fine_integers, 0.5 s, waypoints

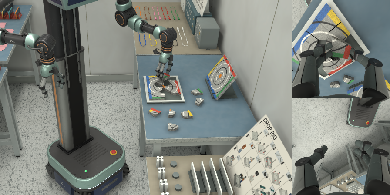R 236 -321 164, 0 2 -100, -19 98 2, 70, tips 0 -44 146, 12 43 147, -12 43 147. L 399 283 59, 0 -2 -100, -6 100 -2, 42, tips 0 30 145, 12 -29 147, -12 -29 147. Base. Camera 1447 -1023 1111, -54 60 -59, 73 69 4
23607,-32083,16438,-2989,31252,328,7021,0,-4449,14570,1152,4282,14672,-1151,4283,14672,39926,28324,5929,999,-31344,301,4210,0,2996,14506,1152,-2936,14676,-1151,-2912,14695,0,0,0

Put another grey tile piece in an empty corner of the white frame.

23590,-32124,16418,-2989,31253,326,7054,0,-4427,14570,1151,4316,14674,-1151,4316,14674,52653,22349,5637,-8118,-30328,248,2731,0,1974,14252,1151,-2094,14521,-1152,-2075,14541,-8,4,1
